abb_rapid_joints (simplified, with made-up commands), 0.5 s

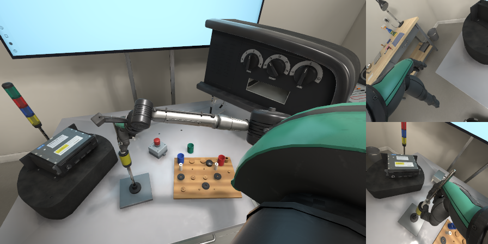R joints 44 53 -53 111 38 -66 72, 516 -165 1055, 7 30 -95, 97 -24 -1, 8, tips 18 30 107, 18 62 108, 6 45 64, -10 42 58, -21 41 53. L joints 7 14 -5 119 -9 -96 39, 449 280 1018, -1 0 -100, -82 -57 1, 96, tips 15 12 123, 21 -106 124, 4 -106 125, -13 -107 122, -28 -104 102. Torso joints 414. Base. Head -42 38. Camera 68 -58 1486, 58 -53 -62, -67 -74 0
T_ROB_R: MoveAbsJ [43.9,52.7,-52.7,111.5,38.0,-66.3,72.0], v10, fine, tool0;
T_ROB_R: g_MoveTo 8.4;
T_ROB_R: Set_thumb [17.9,29.8,107.0];
T_ROB_R: Set_index [18.1,61.9,108.3];
T_ROB_R: Set_middle [6.4,44.5,64.5];
T_ROB_R: Set_ring [-9.6,41.6,57.8];
T_ROB_R: Set_little [-21.3,41.0,52.5];
T_ROB_L: MoveAbsJ [6.5,14.4,-5.1,118.9,-9.1,-96.0,38.8], v10, fine, tool0;
T_ROB_L: g_MoveTo 96.0;
T_ROB_L: Set_thumb [15.1,12.0,123.1];
T_ROB_L: Set_index [21.1,-105.7,124.2];
T_ROB_L: Set_middle [4.0,-106.2,125.3];
T_ROB_L: Set_ring [-12.5,-106.9,121.5];
T_ROB_L: Set_little [-28.1,-104.4,102.2];
Set_torso [414.1];
Set_base [0.0,0.0,0.0];
Set_head [-41.9,37.9];

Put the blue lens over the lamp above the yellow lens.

T_ROB_R: MoveAbsJ [37.6,62.8,-50.3,110.4,43.3,-54.8,66.3], v150, fine, tool0;
T_ROB_R: g_MoveTo 29.3;
T_ROB_R: Set_thumb [15.7,16.1,107.5];
T_ROB_R: Set_index [15.9,77.5,108.0];
T_ROB_R: Set_middle [6.3,44.1,72.8];
T_ROB_R: Set_ring [-9.6,38.5,63.3];
T_ROB_R: Set_little [-21.3,39.0,57.1];
T_ROB_L: MoveAbsJ [6.6,14.3,-5.1,118.8,-9.1,-96.0,38.8], v10, fine, tool0;
Set_base [0.0,-0.2,0.0];
